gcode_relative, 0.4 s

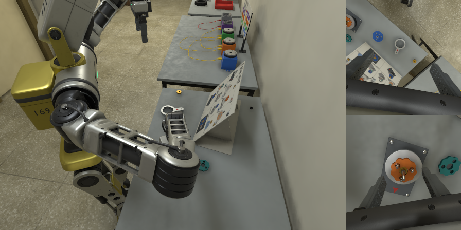R 332 -194 91, 0 0 -100, 100 4 0, 70. L 304 156 466, 0 0 -100, 0 100 0, 110. Base. Camera 184 -636 786, 21 68 -70, 95 -30 0

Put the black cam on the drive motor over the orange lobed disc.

T1 G91 G1 X-25.1 Y-54.8 Z64.9 A0.0 B-0.2 C-12.2 S39.0
